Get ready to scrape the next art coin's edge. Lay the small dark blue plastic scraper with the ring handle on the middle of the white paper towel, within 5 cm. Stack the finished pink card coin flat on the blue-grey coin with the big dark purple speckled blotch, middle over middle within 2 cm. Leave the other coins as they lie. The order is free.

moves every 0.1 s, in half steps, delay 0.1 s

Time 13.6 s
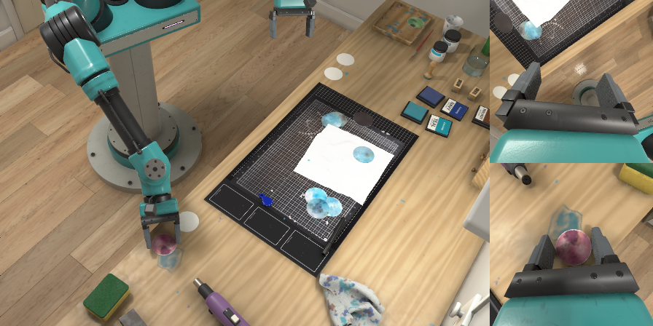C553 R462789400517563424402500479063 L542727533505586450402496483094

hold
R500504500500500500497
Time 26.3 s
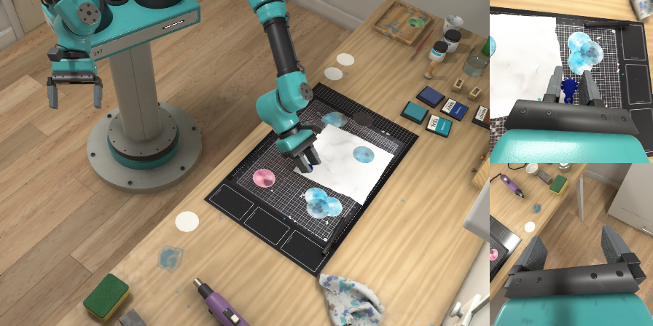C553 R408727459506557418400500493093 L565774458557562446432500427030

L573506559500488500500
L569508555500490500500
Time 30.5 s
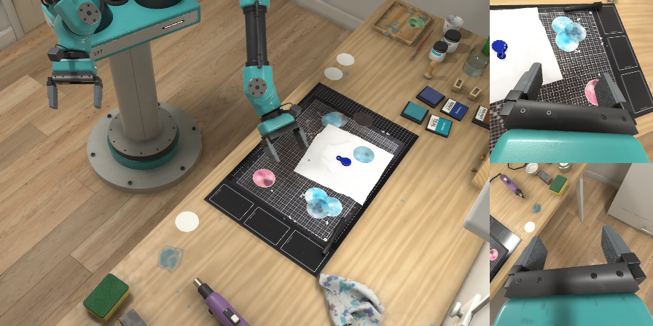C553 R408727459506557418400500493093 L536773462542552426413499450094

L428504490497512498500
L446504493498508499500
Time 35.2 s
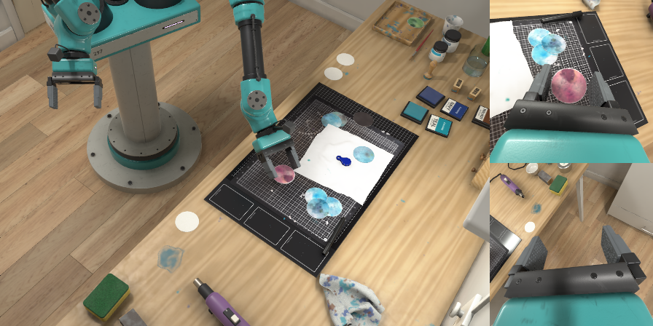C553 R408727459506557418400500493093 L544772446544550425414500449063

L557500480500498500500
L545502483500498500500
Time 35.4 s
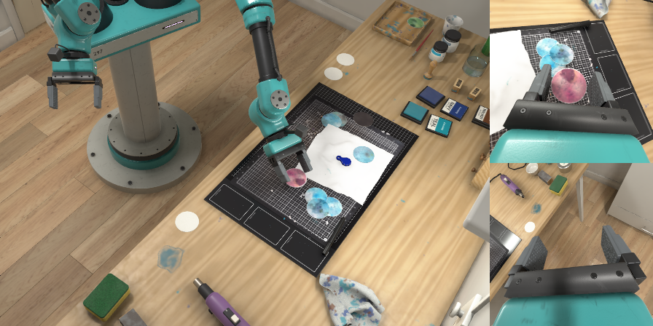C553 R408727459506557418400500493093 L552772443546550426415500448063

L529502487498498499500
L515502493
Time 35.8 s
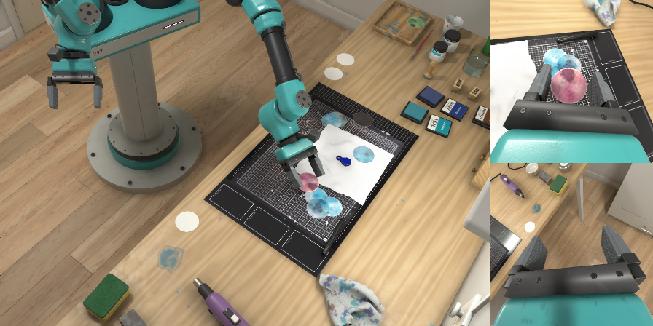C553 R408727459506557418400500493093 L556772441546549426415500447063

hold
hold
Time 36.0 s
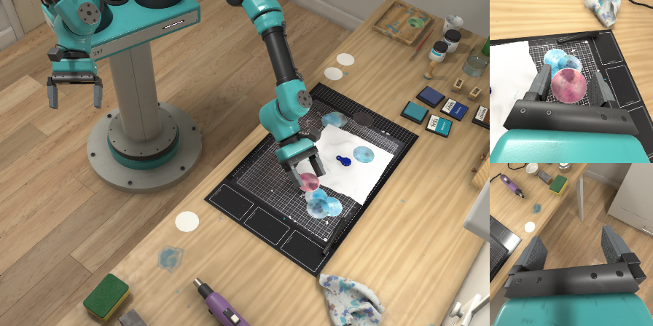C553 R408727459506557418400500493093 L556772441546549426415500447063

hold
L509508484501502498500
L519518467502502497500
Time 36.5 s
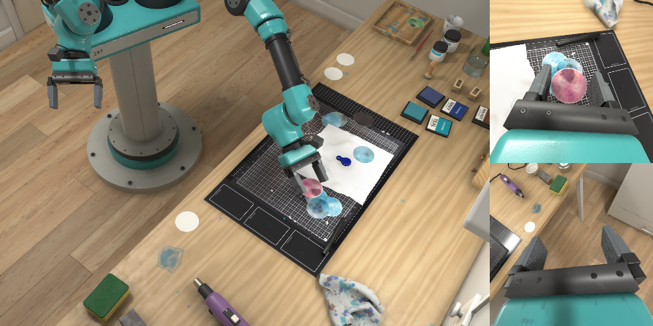C553 R408727459506557418400500493093 L559775435547549427415502448063

L520524465501504496500
L516526472501504496500
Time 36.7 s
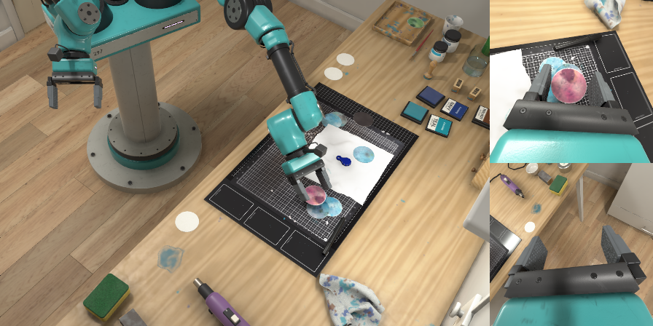C553 R408727459506557418400500493093 L562778431546549426414505449063

L510528483
L505526494
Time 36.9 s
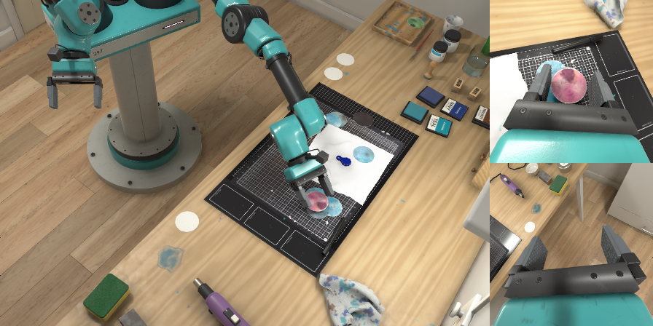C553 R408727459506557418400500493093 L562781430546550426414505450063

L502516497
L501514498
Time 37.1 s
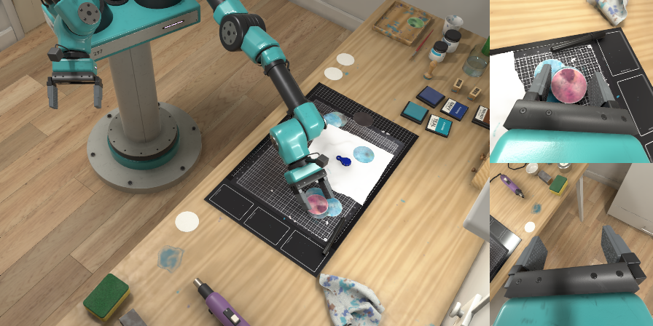C553 R408727459506557418400500493093 L563783429546549426414505450063

hold
hold
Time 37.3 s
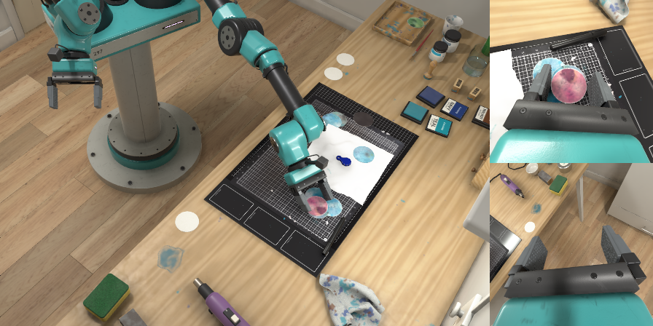C553 R408727459506557418400500493093 L563784429546549426414505450063

hold
L500502500500500500508
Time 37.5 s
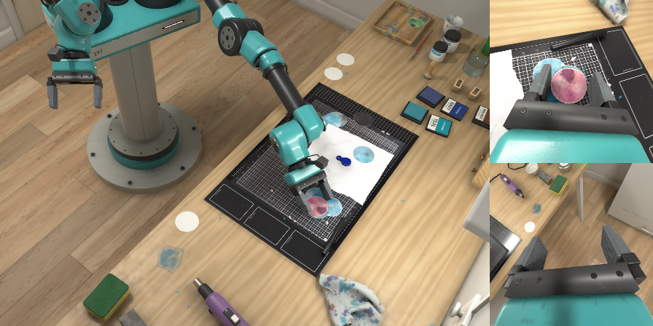C553 R408727459506557418400500493093 L563784429546549426414505450063

hold
L500500500
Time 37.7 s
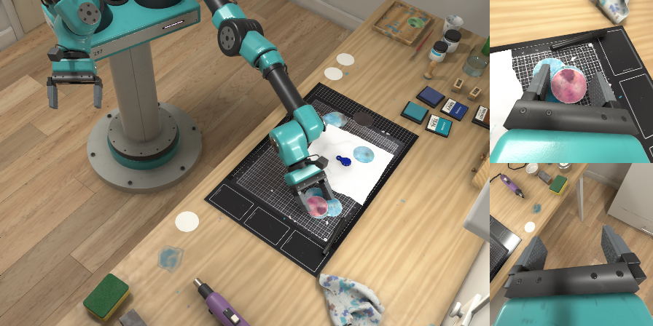C553 R408727459506557418400500493093 L563784429546549426414505450071

hold
L500498500
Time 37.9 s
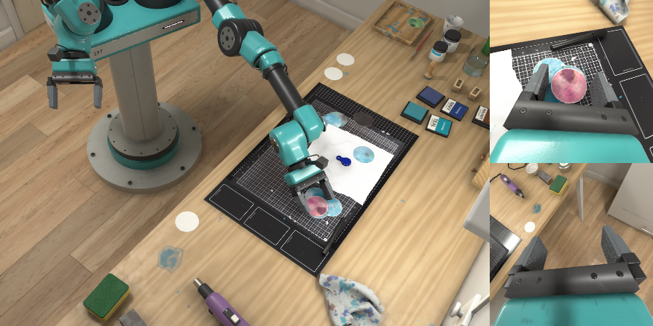C553 R408727459506557418400500493093 L563784429546549426414505450071

L499488502
L499472502500500500505
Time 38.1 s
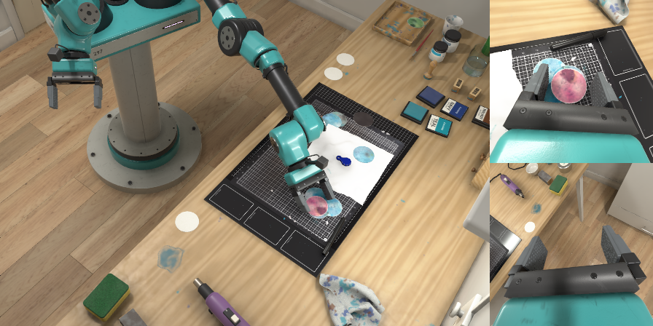C553 R408727459506557418400500493093 L562782429546549426414505450071

L494454508
L487446518500500500514
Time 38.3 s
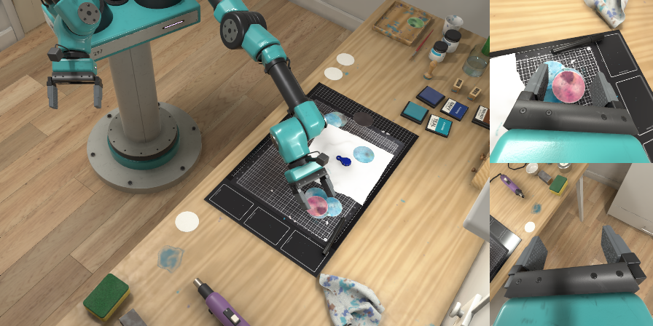C553 R408727459506557418400500493093 L562777431546549426414505450080

L480430530
L475432541502500501510
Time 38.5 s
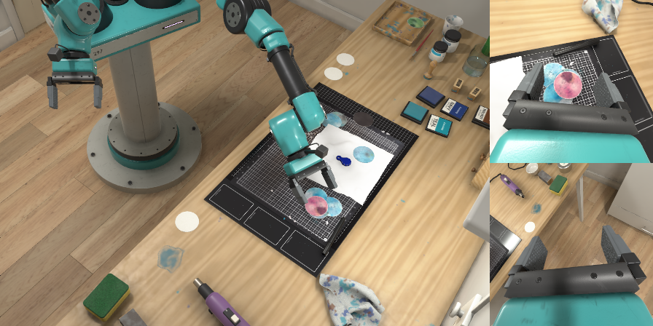C553 R408727459506557418400500493093 L559770434546548426414505450089

L470428548
L469434549
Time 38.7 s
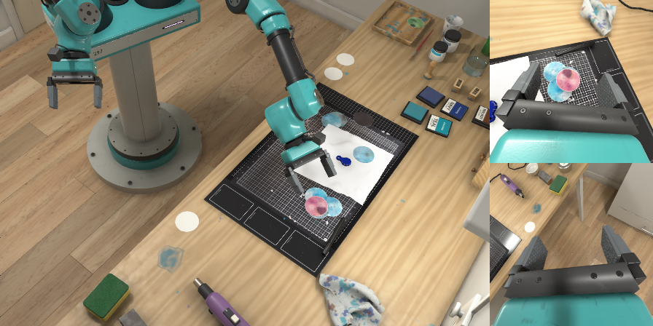C553 R408727459506557418400500493093 L556762439546548426414505450094

L471442546
L475454541
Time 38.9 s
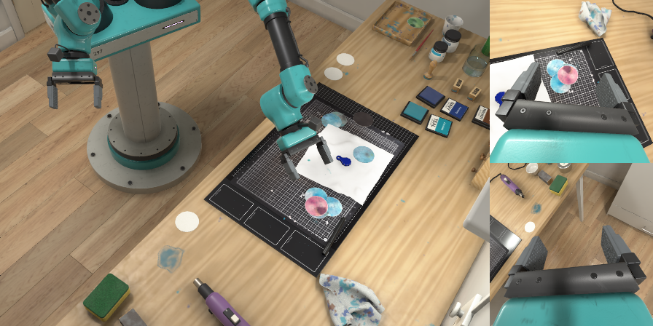C553 R408727459506557418400500493093 L553756444546549425413505450094

L480466530
L483474523
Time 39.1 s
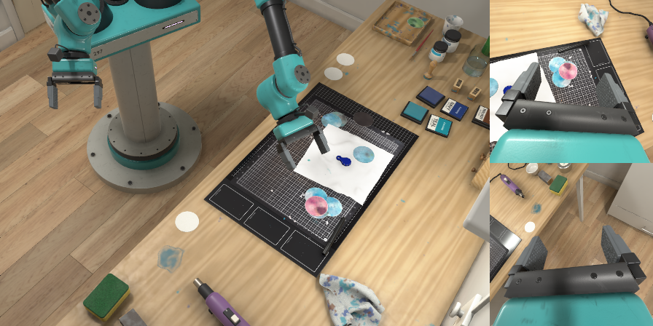C553 R408727459506557418400500493093 L551752447546549426414505450094

L491488513
hold
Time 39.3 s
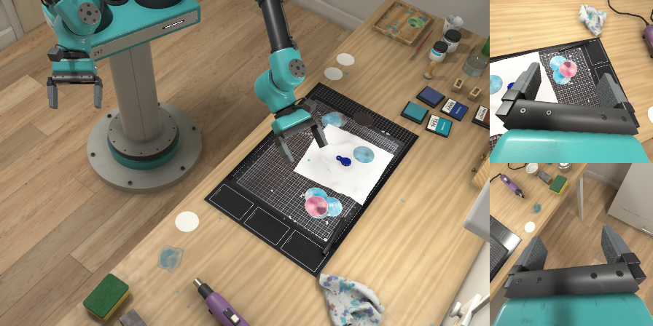C553 R408727459506557418400500493093 L550751448546549426414505450094

hold
hold
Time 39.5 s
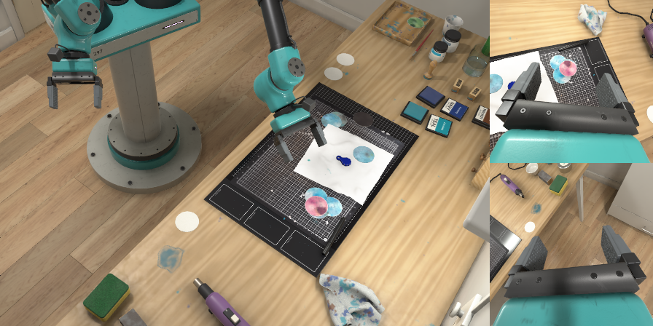C553 R408727459506557418400500493093 L550751448546549426414505450094

hold
hold
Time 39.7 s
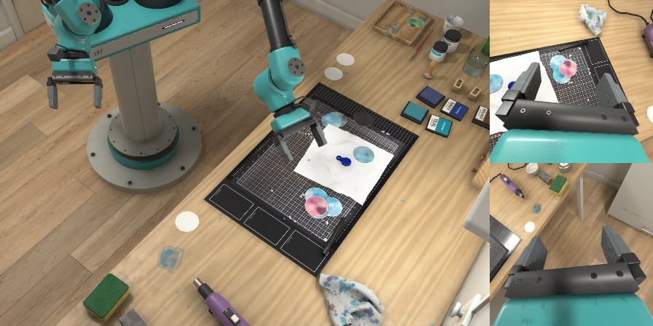C553 R408727459506557418400500493093 L550751448546549426414505450094

hold
hold
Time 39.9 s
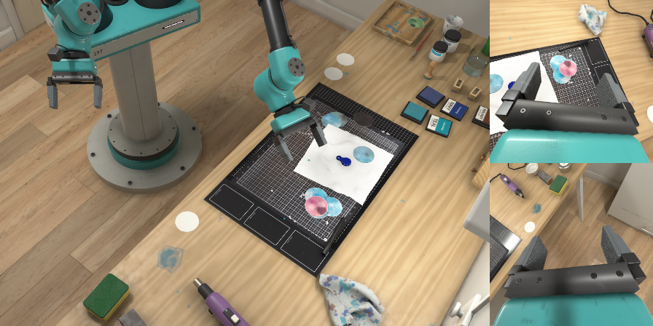C553 R408727459506557418400500493093 L550751448546549426414505450094

hold
hold
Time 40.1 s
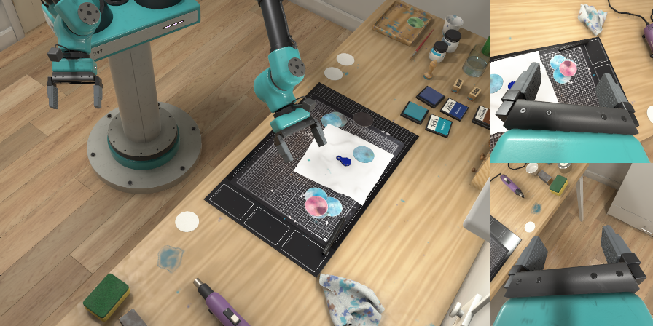C553 R408727459506557418400500493093 L550751448546549426414505450094

hold
hold
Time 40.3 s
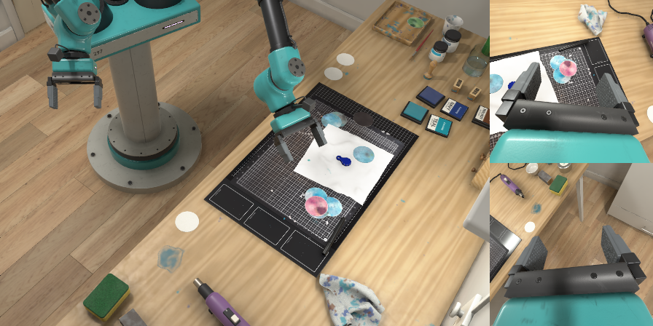C553 R408727459506557418400500493093 L550751448546549426414505450094

done
